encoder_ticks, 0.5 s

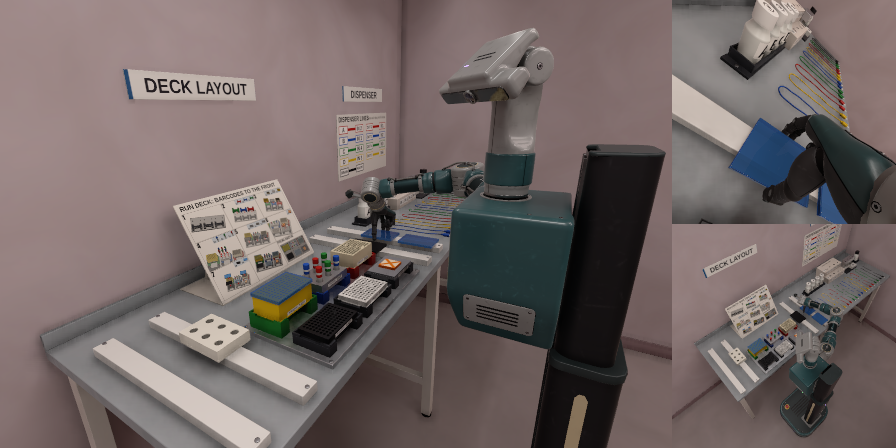R joints 95 67 -105 79 58 -89 105, 545 -534 32, 0 0 -100, 0 -100 0, 82, tips 15 -3 124, 24 94 125, 6 95 125, -10 40 65, -22 39 59. Torso joints 592. Base. Camera -23 642 489, 52 -80 -30, -84 -54 -4
3128,2805,859,2943,2703,1035,3241,82,15,-3,124,24,94,125,6,95,125,-10,40,65,-22,39,59,592,0,0,2048

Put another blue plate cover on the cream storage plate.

3138,2807,864,2948,2703,1021,3235,65,16,22,125,23,81,126,6,83,124,-10,40,60,-21,40,54,592,0,0,2048
